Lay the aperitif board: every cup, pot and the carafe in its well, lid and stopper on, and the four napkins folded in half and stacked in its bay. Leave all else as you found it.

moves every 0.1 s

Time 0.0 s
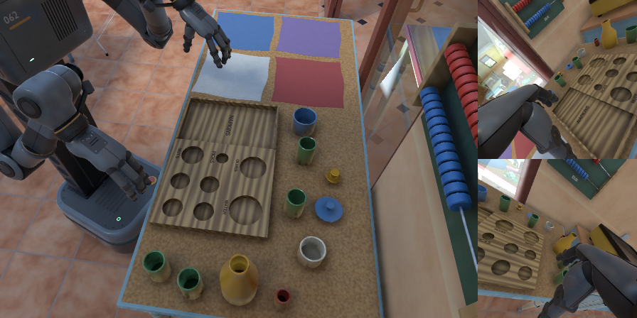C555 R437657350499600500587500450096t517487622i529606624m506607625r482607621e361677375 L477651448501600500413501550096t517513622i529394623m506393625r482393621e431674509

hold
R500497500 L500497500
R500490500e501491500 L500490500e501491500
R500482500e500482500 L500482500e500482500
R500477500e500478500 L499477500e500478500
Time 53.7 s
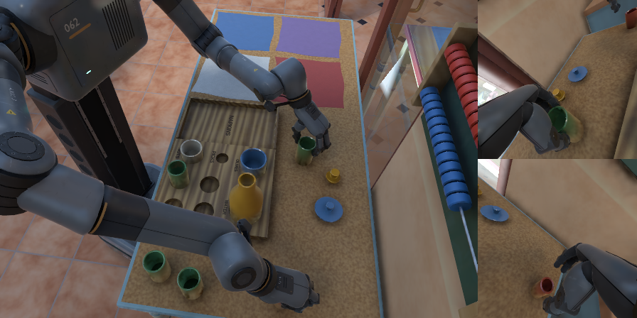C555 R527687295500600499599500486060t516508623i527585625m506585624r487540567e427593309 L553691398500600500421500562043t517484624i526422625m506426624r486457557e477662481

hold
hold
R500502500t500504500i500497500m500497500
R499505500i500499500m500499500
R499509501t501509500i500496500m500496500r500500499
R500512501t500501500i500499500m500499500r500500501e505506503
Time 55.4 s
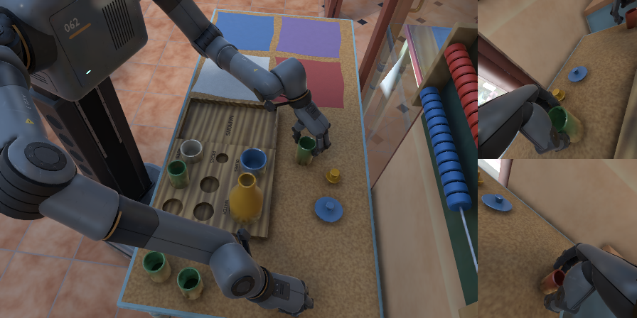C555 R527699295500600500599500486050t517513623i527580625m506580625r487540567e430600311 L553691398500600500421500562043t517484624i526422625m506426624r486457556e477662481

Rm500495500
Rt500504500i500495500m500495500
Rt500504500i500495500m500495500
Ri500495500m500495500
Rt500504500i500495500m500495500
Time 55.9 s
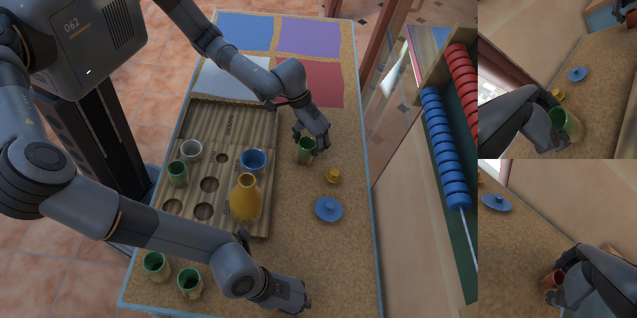C555 R527699295500600500599500486035t517520623i526572625m506572624r487540567e430600311 L553691398500600500421500562043t517484624i526422625m506426624r486457556e477662481

Rt500504500i500495500m500495500
Rt500504500i500495500m500495500
Rt500499500i500500499m500495500
Ri500501500m500498500
Rt500506499i500497499m500499499r500500499
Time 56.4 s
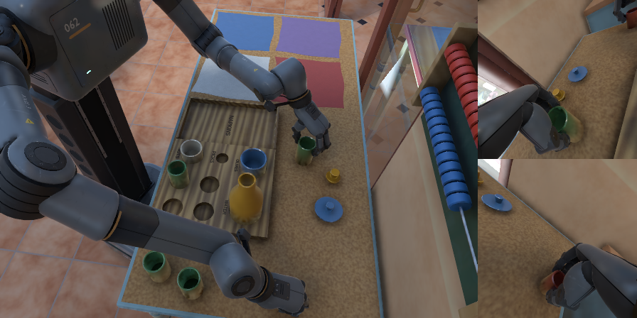C555 R527698295500600500599500486030t517521624i526569624m506566625r487540567e430600311 L553691398500600500421500562043t517484624i526422625m506426624r486457556e477662481

Rt501512498i499494499m500498498r500500497
Rt501509499i500495500m500498499
Rt501508498i500495499m500497499r500500497
Rt501509498m500496499r500500497
R500497500t501510498i499493498r500500497
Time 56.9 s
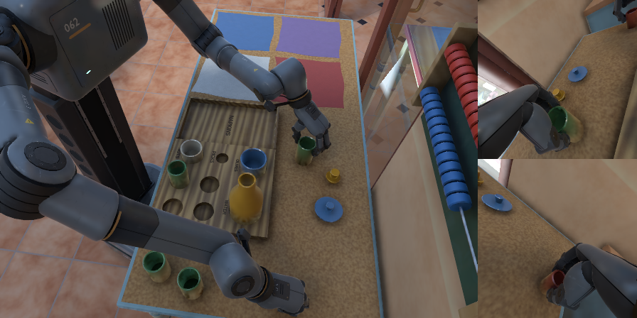C555 R527698295500600500599500486027t517524623i525568625m506566624r487540563e430600311 L553691398500600500421500562043t517484624i526422625m506426624r486457556e477662481

R500492500m500495499r500500497
R500485500r500500497
R500479500t501511498
R499472500r500501497
R498466501e493476496
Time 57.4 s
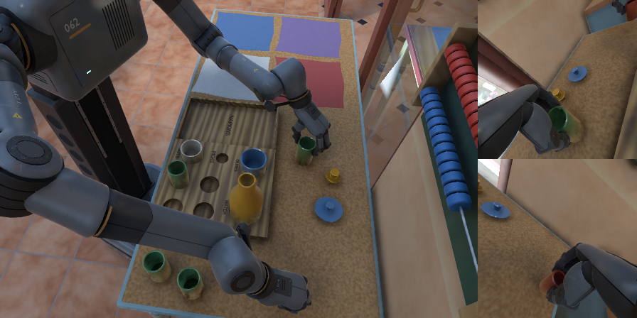C555 R527689295500600500599500486026t517524623i525568625m506565625r487541559e428594309 L553691398500600500421500562043t517484624i526422625m506426624r486457556e477662481

R492463504500499500500e486473494
R484463508500498500500r500501499e478472492
R473473513500496500500t501512498i499493499m500495498e470476490
R464485518501494500500t501513497i499492498r500501499
R459494520501494501500m500494498
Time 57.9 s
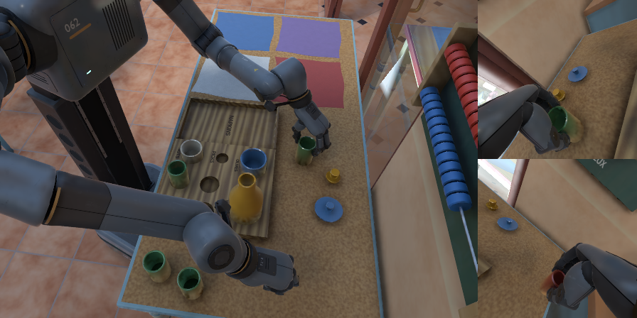C555 R517673300501600500600499492026t517524623i525568625m506565625r486542556e414581304 L553691399500600500421500562043t517484624i526422625m506426624r486457556e477662481

R459498521501494501500
R458500522501494500500t502513497
R458501522501494500500
R458500521501494501500
R459500522501493501500
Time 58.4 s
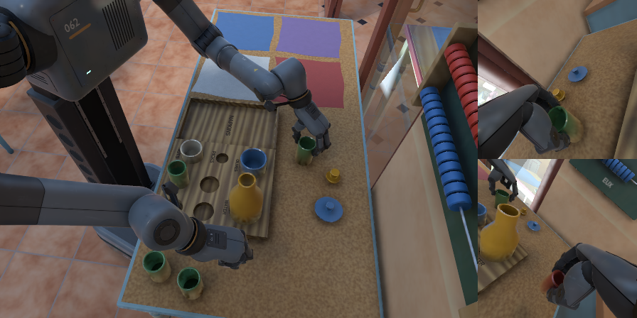C555 R497672310501600500600499502026t517524623i525567625m506565624r486543556e392580301 L553691398500600500421500562043t517484624i526422625m506426624r486457556e477662481

R461500525500493500500e469495503
R464500529500492500500e472496504
R472499535501492501500
R478501540501492501500
R488501543501491501500
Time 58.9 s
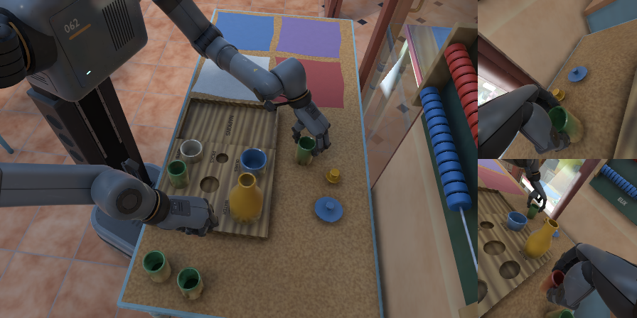C555 R478672326501600500599499516026t517524623i525567625m506565624r486543556e379579303 L553691398500600500421500562043t517484624i526422625m506426624r486457556e477663481

R496500545500491501500
R502500546500491500500
R504500545501492500500
R506500545501492500500
R506500545500492500500e532507498
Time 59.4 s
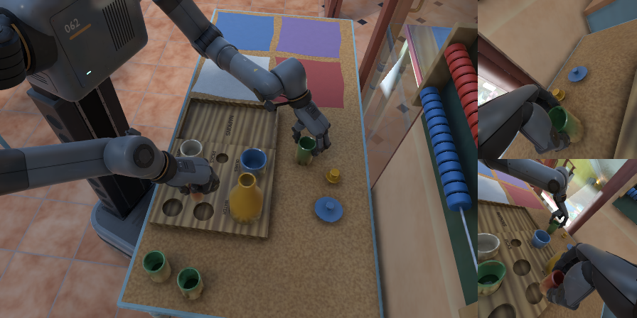C555 R478672351500600500595500531026t517524623i525567625m506565624r486543556e388583301 L553691398500600500421500562043t517484624i526422625m506426624r486457556e477663481

R506500545500492500500e535507500
R507500545500492500500e536508501
R508502545500492500500e538512503
R510503543500493500500e541512507
R513506541501494500500e543512511
